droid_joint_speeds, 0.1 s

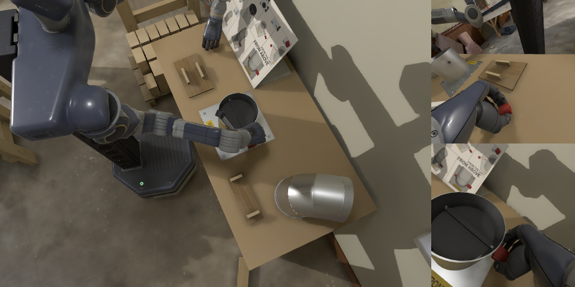R joints -31 28 56 96 6 -90 -46, 505 -211 895, -5 7 -100, 93 37 -2, 30, tips 15 23 124, 22 70 125, 4 68 125, -13 65 121, -27 66 109. L joints 50 67 -107 51 115 -85 -113, 424 302 807, -16 6 -98, 39 92 0, 18, tips 15 -31 124, 21 -64 126, 5 -65 125, -12 -57 122, -28 -59 109. Torso joints 631. Base. Camera 337 -552 1967, 3 30 -95, 98 -18 -2

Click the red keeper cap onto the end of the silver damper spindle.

[0.00, 0.00, 0.00, 0.00, 0.00, 0.00, 0.00, 0.83, 0.000, 0.000, 0.000, 0.000, 0.000, 0.000, 0.000, 0.000, 0.000, 0.000, 0.000, 0.000, 0.000, 0.000, 0.000, 0.17, 0.15, 0.06, 0.40, -0.04, 0.05, 0.31, 0.96, 0.000, 0.000, 0.000, 0.000, 0.000, 0.000, 0.000, 0.000, 0.000, 0.000, 0.000, 0.000, 0.000, 0.000, 0.000, 0.000, 0.000, 0.000, 0.00]
